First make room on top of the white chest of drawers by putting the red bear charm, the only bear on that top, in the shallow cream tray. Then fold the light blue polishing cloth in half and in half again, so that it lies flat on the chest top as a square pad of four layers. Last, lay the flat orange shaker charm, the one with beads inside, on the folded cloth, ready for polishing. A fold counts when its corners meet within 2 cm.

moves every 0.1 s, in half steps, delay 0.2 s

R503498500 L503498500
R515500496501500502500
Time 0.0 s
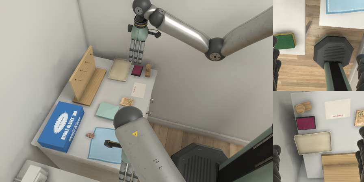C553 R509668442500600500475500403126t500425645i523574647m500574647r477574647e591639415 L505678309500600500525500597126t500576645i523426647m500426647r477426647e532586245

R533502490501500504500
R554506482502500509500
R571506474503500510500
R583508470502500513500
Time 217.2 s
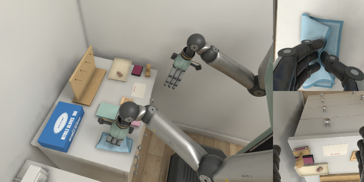C553 R554693425475597506475500403126t500425645i523574647m500574647r477574647e647673394 L483713343470595493519513597000t500510646i523499646m500493648r477498646e570663297

L509504506473494500500t500489495m500510496
L508504507472492499500r500502499
L506502505473492500500
L505500504477494500500
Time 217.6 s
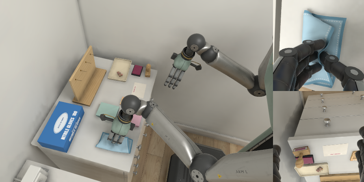C553 R554693425475597506475500403126t500425645i523574647m500574647r477574647e647673394 L484714344471593477515528595000t500509645i523502645m500493649r477501645e563659297

Lt500493497i500498501m500507497r500497501
L503498500497500500500t500499498i500492501m500501497r500492501
L503498498500500500500t500503500i500488502m500497498r500488502
Lt500504499i500489501m500496498
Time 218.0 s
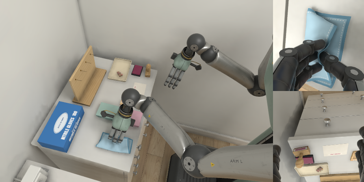C553 R554694426475597506475500403126t500425645i523574647m500574647r477574647e647673394 L484714344472589464512541591000t500509645i523502645m500493649r477501645e556654302

Lt500505500
Lt500503500
Lt500501500
Lt500502500i500498500m500498500r500498500
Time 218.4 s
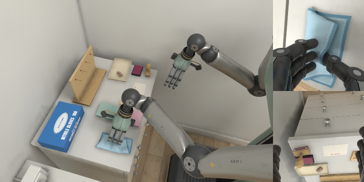C553 R554693425475597506475500403126t500425645i523574647m500574647r477574647e647673394 L484714344472589464512541590005t500512645i523490646m500489646r477490647e556654302

L500498493t500503500i500496500m500497500r500496500
L496500485t500502500i500498500m500498500r500498500
L494500482t500503500i500497500m500497500r500497500
L494498485
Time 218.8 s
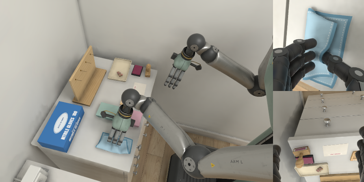C553 R554693426475597506475500403126t500425645i523574647m500574647r477574647e647673394 L484714343472589464512541590009t500514645i523487646m500487646r477487647e556654301

L492498489
L490502493
L483500498
L481498502
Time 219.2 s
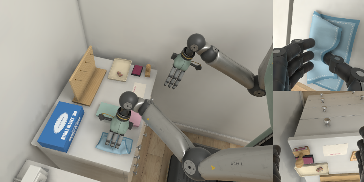C553 R554693425475597506475500403126t500425645i523574647m500574647r477574647e647673394 L482715341472589464512541591014t500516645i523485647m500485646r477485647e556654300

L480498503
L480500503
L478498504
L480498503
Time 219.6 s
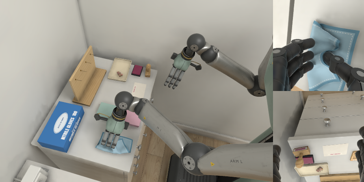C553 R554693426475597506475500403126t500425645i523574647m500574647r477574647e647673394 L477715341472589464512541590014t500517645i523485647m500485646r477485647e555653303

hold
L499498498
hold
hold
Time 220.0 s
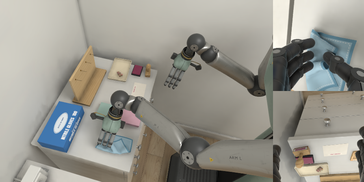C553 R554694426475597506475500403126t500425645i523574647m500574647r477574647e647673394 L474715342472589464512541590014t500517645i523485647m500485646r477485647e555651307

hold
hold
L501484502t500501500i500498500m500499500r500498500
L501470504500502500500t500502500m500498500
L501470504500508497500t500503500i500497500r500497500
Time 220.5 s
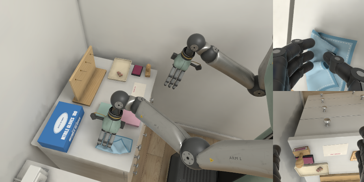C553 R554694426475597506475500403126t500425645i523574647m500574647r477574647e647673394 L474715342472589464512541590014t500517645i523485647m500485646r477485647e555651307

L505480504501518494500t500502500
L506488501501526492500t500503500i500497500m500497500r500497500
L507494500502532489500t500502500i500498500m500498500r500498500
L507496500502534489500t500503500i500497500m500497500r500497500
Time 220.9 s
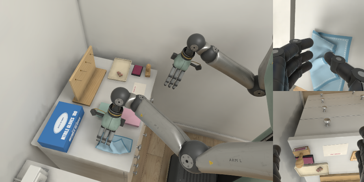C553 R554694426475597506475500403126t500425645i523574647m500574647r477574647e647673394 L474710343471590467522540589018t500519645i523482647m500483646r477482647e553651304

L504494499500534490500t500502500i500499500r500499500
L506496501502534489500t500503500i500497500m500497500r500497500
L507496502502536489500t500502500i500498500m500498500r500499500
L508498501500536487500t500503500i500497500m500497500r500497500
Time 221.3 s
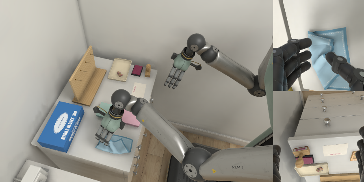C553 R554693425475597506475500403126t500425645i523574647m500574647r477574647e647673394 L475709343471592475548537580024t500522645i523480647m500480646r477480647e556654300

L508498501500534487500t500502500m500498500r500499500
L510498503502534489500t500503500i500497500m500497500r500497500
L507496502502534489500t500502500i500499500m500499500r500498500
L507496502502534489500t500504500i500497500m500497500r500496500
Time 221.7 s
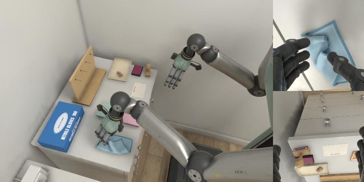C553 R554693425475597506475500403126t500425645i523574647m500574647r477574647e647673394 L476709344474595483570531564029t500524645i523477647m500477646r477478647e559657298

L507494502502534489500t500502500i500499500m500499500r500498500
L508496501502534489500t500504500i500496500m500496500r500496500
L508496501502534489500t500501500i500498500m500498500r500499500
L508496501502534489500t500503500i500496500m500496500r500497500
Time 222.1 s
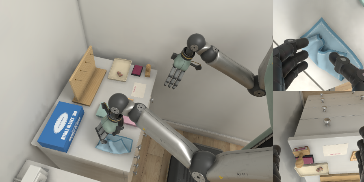C553 R554693425475597506475500403126t500425645i523574647m500574647r477574647e647673394 L478708345479597490587523543034t500527645i523475647m500475646r477475647e562659299

L506496501500534490500t500501500i500499500m500499500r500499500
L506498501500534490500t500504500i500497500m500497500r500496500
L507496502502534489500t500502500i500499500m500499500r500499500
L507496502502534489500t500504500i500496500m500496500r500496500
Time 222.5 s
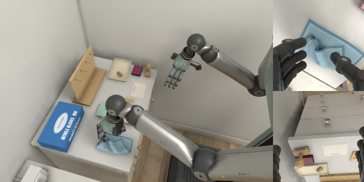C553 R554693425475597506475500403126t500425645i523574647m500574647r477574647e647673394 L479708346486599495597515518039t500529645i523472647m500472647r477472647e564659301

L507496502502534489500t500501500i500499500m500499500r500499500
L507496502500534487500t500504500i500496500m500496500r500496500
L506496501502532489500t500501500i500499500m500499500r500499500
L506498501501526492500t500504500i500497500m500497500r500497500
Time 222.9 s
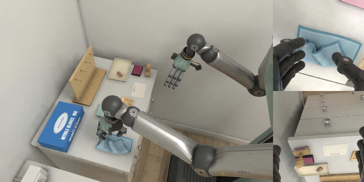C553 R554693425475597506475500403126t500425645i523574647m500574647r477574647e647673394 L480708347493600499600507495044t500532645i523469647m500470647r477469647e564658304

L506498501501518494500
L503498500500510497500m500498500
Lt500501500
L502498499
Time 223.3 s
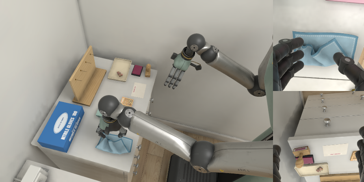C553 R554693426475597506475500403126t500425645i523574647m500574647r477574647e647673394 L481707347500600500597500475050t500535645i523467647m500467647r477467647e563657307

hold
L502500499502500499500t500501500i500498500m500498500r500498500
L499508498509504498500t500504500i500496500m500496500r500496500
L496514501519510498500t500502500i500498500m500498500r500498500
L494518502523514498500t500504500i500496500m500496500r500496500
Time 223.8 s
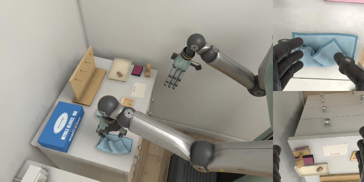C553 R554693425475597506475500403126t500425645i523574647m500574647r477574647e647673394 L481708347500600501596500473052t500536645i523466647m500466647r477466647e562657307

L494520502523514498500t500502500i500499500m500499500r500499500
L497522502517510500500t500505500i500495500m500496500r500496500
L498522501510506500500t500506500i500494500m500494500r500494500
L501522502
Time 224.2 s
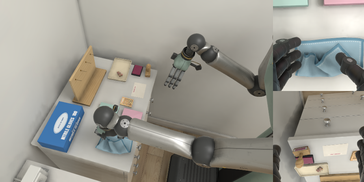C553 R554693425475597506475500403126t500425645i523574647m500574647r477574647e647673394 L480712348503598518593503465058t500539645i523463647m500463646r477463647e564657310

L502522499i500497500
L503522498
L502522499
hold
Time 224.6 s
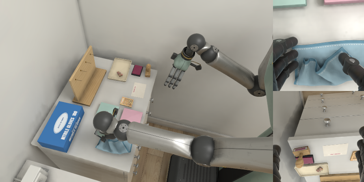C553 R554693425475597506475500403126t500425645i523574647m500574647r477574647e647673394 L480717349504598520593504463068t500543645i523458647m500458647r477458647e564656311

L502502499
hold
hold
Lt500504500i500496500m500497500r500496500
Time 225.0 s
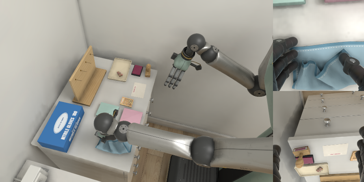C553 R554693425475597506475500403126t500425645i523574647m500574647r477574647e647673394 L480720349503598520593504463069t500544645i523458647m500457646r477457647e564656311

hold
Lm500497500r500495500
Lr500495500
L503500500502498499500t500503500i500498500m500497500r500493500
L506500501502496499500t500505500i500496500m500496500r500492500
L507500500499494498500i500497500m500497500
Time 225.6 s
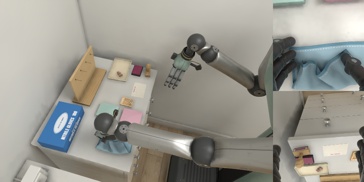C553 R554693425475597506475500403126t500425645i523574647m500574647r477574647e647673394 L480720349503598520593505463075t500547645i523454647m500454647r477455646e564657311

L509500498499494498500t500508500i500495500m500495500r500491500
L509500498502494499500t500504500i500498500m500498500r500495500
L509500498502494499500t500505500i500495500m500495500r500493499
L509500498499494498500t500506500i500494500m500494500r500493499
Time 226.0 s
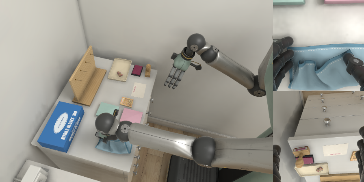C553 R554693426475597506475500403126t500425645i523574647m500574647r477574647e647673394 L481720349503598520594504467085t500553645i523450647m500450647r477447647e565657311

L510498500499494498500t500507500m500495500
L507498500r500496500
Lt500504499r500500501
Lt500503499r500503501
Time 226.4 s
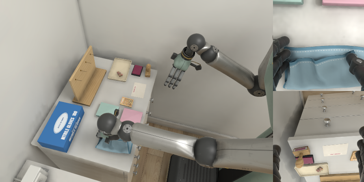C553 R554694425475597506475500403126t500425645i523574647m500574647r477574647e647673394 L482720349503598520596503471095t500558645i523445647m500445647r477440646e567658311

Lt500502499r500504501
Lt500499500r500504500
L504500499500498500500t500500501i500497500m500497500r500501500
L509498498500496500500
L512498499500496500500t500502501i500496500m500496500r500498501
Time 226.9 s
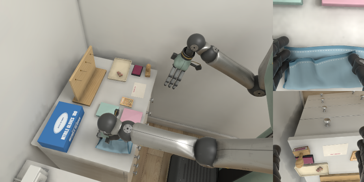C553 R554693425475597506475500403126t500425645i523574647m500574647r477574647e647673394 L482720349503598520596503471098t500560644i523444647m500445647r477442647e567658311

L510498500500496500500t500504500i500496500m500495500r500496500
L509498498502496499500t500503500m500497500r500497500
L509500498502496499500t500506500i500495500m500495500r500495500
L507500500i500495500m500495500r500495500
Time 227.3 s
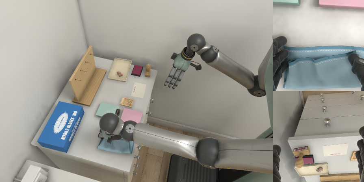C553 R554693425475597506475500403126t500425645i523574647m500574647r477574647e647673394 L484720349502598520597503474103t500561645i523440647m500440647r477440647e569660311

hold
Lt500503500r500497500
Lr500497500
Lt500502499
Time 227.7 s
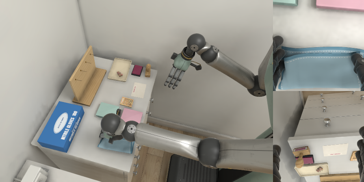C553 R554693425475597506475500403126t500425645i523574647m500574647r477574647e647673394 L485720349502598521597503476114t500566645i523434647m500435647r477435647e571660311

hold
hold
L502484499
L502470499498498501500t500498500i500501500m500501500r500501500
L498470501498492501500t500498501i500499500m500501500r500500499
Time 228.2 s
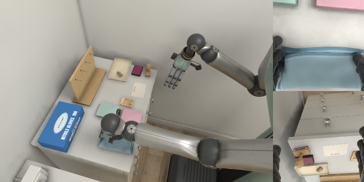C553 R554693425475597506475500403126t500425645i523574647m500574647r477574647e647673394 L485720349503598521597503476117t500569645i523434647m500434647r477433647e571660311

L496478501497486500500t500493502i500502501m500502501r500502501
L493484500494478499500t500499501i500500499m500501500r500501500
L494488499491470502500t500496500i500504500m500504500r500504500
L494490499491466502500i500507499r500507499
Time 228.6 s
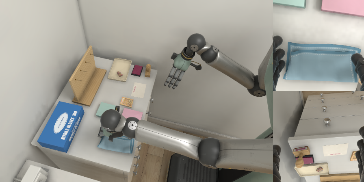C553 R554693425475597506475500403126t500425645i523574647m500574647r477574647e647673394 L484714349501598519599502484112t500565645i523434647m500435647r477433647e571660311

L493490500493466500500t500496500i500505500m500504500r500510500
L491490502491466502500t500494500i500506500m500506500r500510500
L493490500491468502500t500491500i500505500r500505500
L493490500491468502500i500508500m500507500r500505500
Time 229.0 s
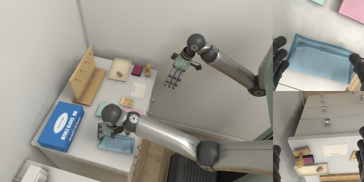C553 R554693425475597506475500403126t500425645i523574647m500574647r477574647e647673394 L482712349496599512600503509105t500562645i523441647m500440647r477442647e569660309

L492492503493466500500t500492500i500505500m500509500r500505500
L492492503493466500500t500493500i500507500m500511500r500505500
L492490503491468502500t500493500i500506500m500510500r500506500
L492492503491468502500t500493499i500508500m500504500r500505500
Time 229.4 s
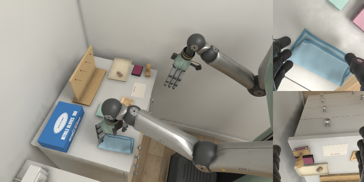C553 R554693425475597506475500403126t500425645i523574647m500574647r477574647e647673394 L480711350493600504594505534088t500554646i523447647m500448647r477448647e565658307

L494494502491466502500t500493499m500504500r500506500
L494496502491466502500t500493500i500505500m500505500r500505500
L494498502492468503500t500493500i500505500r500506500
L495500504492470509500t500493500i500505500m500505500r500505500
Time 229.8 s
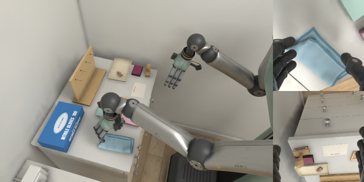C553 R554693425475597506475500403126t500425645i523574647m500574647r477574647e647673394 L478710350492600496582509557073t500547645i523455647m500456647r477455647e561655308

L497500502492470513500t500496500i500505500m500505500r500505500
L498502501492470516500t500496500i500505500m500505500r500505500
L500504503492470516500t500495500i500505500m500505500r500505500
L498504504491470514500i500505500m500505500r500505500
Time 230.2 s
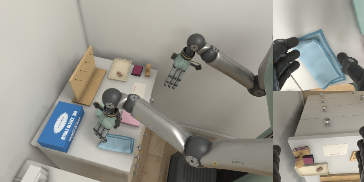C553 R554694426475597506475500403126t500425645i523574647m500574647r477574647e647673394 L477710351488599488568516572062t500541645i523460647m500461647r477460647e558653309

L498504504491470514500t500495500i500505500m500505500r500505500
L499506506492472516500t500495500i500505500m500504500r500505500e491488514
L500506503492472516500t500497500i500501500m500502500r500501500
L501506502491470514500t500493499i500503500m500504499r500503500
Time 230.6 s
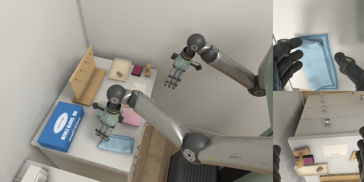C553 R554694426475597506475500403126t500425645i523574647m500574647r477574647e647673394 L476711352480595477544530585051t500536645i523466647m500467647r477466647e556650311

L500504503492470513500t500497500i500503500
L500504503494476512500i500501500m500501500r500501500
L500502500496482511500t500495499i500503499m500503499r500503499
L502500499498490507500t500499500i500502500m500501500r500501500
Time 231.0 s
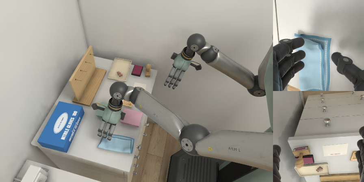C553 R554693426475597506475500403126t500425645i523574647m500574647r477574647e647673394 L475713352477591466521539590043t500531645i523469647m500471646r477469647e554647316

Lt500498500i500501500
Lt500495499i500503500m500502500r500503500
Lt500501500i500502500m500500501r500502500
L503498498499502498500t500501500m500501500r500501500
L503496498501510492500r500501500
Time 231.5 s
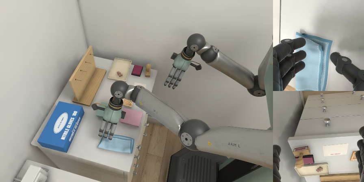C553 R554693426475597506475500403126t500425645i523574647m500574647r477574647e647673394 L475713352475590463514541590039t500529645i523471647m500472646r477470646e554644320

L500492497504518485500t500500501i500501500m500501500r500501500
L498490494506524481500t500498500m500501500
L500490493508526477500t500494499i500503500m500503500r500502500
L500490493506528475500t500499500i500501500m500500501r500500501
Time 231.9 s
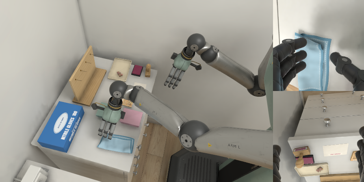C553 R554694426475597506475500403126t500425645i523574647m500574647r477574647e647673394 L475713352478591465522539589039t500529645i523472646m500473646r477472646e554645318

L499492496505528476500i500501500m500501500r500501500
L499494496506528478500r500501500
L499494496507530480500t500501500r500502500
L499496496505532486500m500501500r500502500
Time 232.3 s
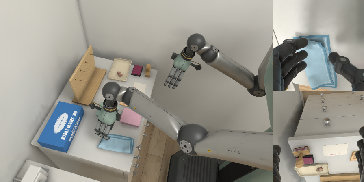C553 R554693425475597506475500403126t500425645i523574647m500574647r477574647e647673394 L475712352487595472544531584035t500526644i523474646m500474647r477472647e552645316

L500498497504534492500t500499500i500501500m500501500
L502498496502534493500t500498500
L502498496502536493500t500494498i500503499m500503499r500502499
L502500496504536495500t500500501i500500501m500501500r500501500
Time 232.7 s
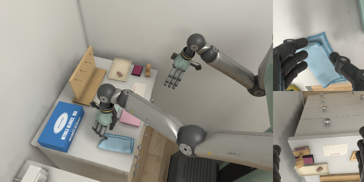C553 R554693426475597506475500403126t500425645i523574647m500574647r477574647e647673394 L474711351494597479569520570035t500527645i523474646m500475647r477474647e552645315

L502500499504536495500t500497500i500502500m500502500r500503500
L502500499504536495500t500501501i500500501m500500501r500501501
L502500499505536494500t500498500i500501500m500501500r500501500
L500502497504536492500t500501500i500501500r500501500
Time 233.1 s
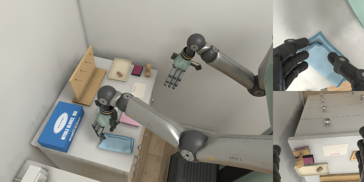C553 R554693425475597506475500403126t500425645i523574647m500574647r477574647e647673394 L474711351493598482586515549031t500525645i523475647m500476646r477476646e553648312

L500502497502536493500t500499500i500502500m500501500
L500502497504536495500m500501500
L500502497504534495500i500502500m500501500r500501500
L500502497504536495500t500498500r500502500
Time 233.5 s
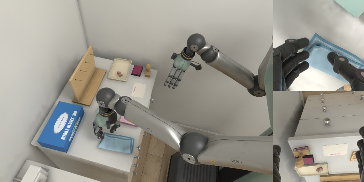C553 R554693425475597506475500403126t500425645i523574647m500574647r477574647e647673394 L474712351494599486596510526030t500524645i523476647m500477646r477477647e554649310

L502500499504536495500t500499500i500501500m500501500
L500502497504536492500t500498500i500502500
L499502498504536492500t500499500i500501500m500501500r500501500
L499502498504536495500t500498500i500502500m500501500r500501500
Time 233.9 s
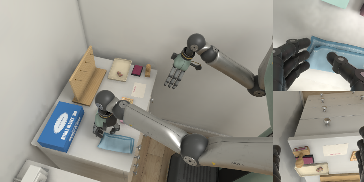C553 R554693425475597506475500403126t500425645i523574647m500574647r477574647e647673394 L474713351495599491600505496027t500523645i523478647m500478646r477478647e554650310

L502502499504534495500t500499500i500501500m500501500r500501500
L500502497504534495500t500498500i500502500r500501500
L500500497504536495500t500499500i500501500m500501500r500501500
L502500499502536493500t500498500i500501500
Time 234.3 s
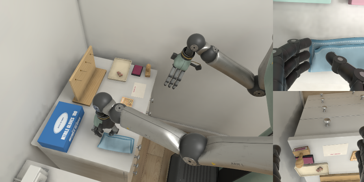C553 R554693426475597506475500403126t500425645i523574647m500574647r477574647e647673394 L474714351498600494595500469025t500521645i523480647m500479646r477480647e553649310

L502500499502534493500t500500501m500501500r500501500
L502500499504528495500m500502500
L500502497502520496500t500501500
L502500499502510499500
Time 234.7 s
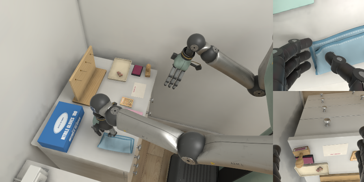C553 R554693425475597506475500403126t500425645i523574647m500574647r477574647e647673394 L473714351501600496585497447023t500520645i523481647m500479646r477480647e551647310

hold
hold
hold
L502504499
